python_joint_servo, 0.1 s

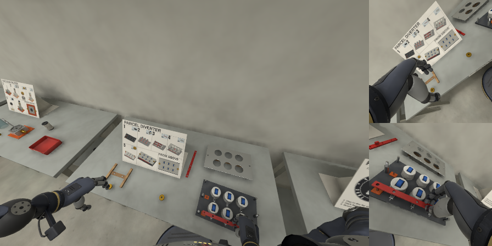R joints 21 54 -118 125 -35 -97 139, 182 -239 74, 13 2 -99, 89 -44 10, 1, tips 14 38 124, 24 53 125, 6 55 125, -10 43 56, -22 42 51. L joints -14 116 -49 140 -40 -22 121, 279 339 245, 0 0 -100, -90 44 0, 63, tips 15 -8 124, 24 -86 125, 6 -85 125, -10 -40 66, -22 -39 59. Torso joints 935. Base. Camera 131 -3 798, 70 -3 -71, -4 -100 0
right.servo_j([0.375, 0.938, -2.055, 2.185, -0.602, -1.696, 2.420])
right.gripper.move(0.001)
right.move_thumb(0.014, 0.038, 0.124)
right.move_index(0.024, 0.053, 0.125)
right.move_middle(0.006, 0.055, 0.125)
right.move_ring(-0.010, 0.043, 0.056)
right.move_little(-0.022, 0.042, 0.051)
left.servo_j([-0.241, 2.032, -0.863, 2.444, -0.702, -0.389, 2.109])
left.gripper.move(0.063)
left.move_thumb(0.015, -0.008, 0.124)
left.move_index(0.024, -0.086, 0.125)
left.move_middle(0.006, -0.085, 0.125)
left.move_ring(-0.010, -0.040, 0.066)
left.move_little(-0.022, -0.039, 0.059)
torso.move(0.935)
base.move(0.000, 0.000, 0.000)

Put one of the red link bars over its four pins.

right.servo_j([0.359, 0.919, -2.038, 2.138, -0.592, -1.674, 2.451])
right.gripper.move(0.000)
right.move_thumb(0.018, 0.053, 0.120)
right.move_index(0.022, 0.044, 0.121)
right.move_middle(0.006, 0.050, 0.123)
right.move_ring(-0.011, 0.042, 0.056)
left.move_middle(0.006, -0.086, 0.125)
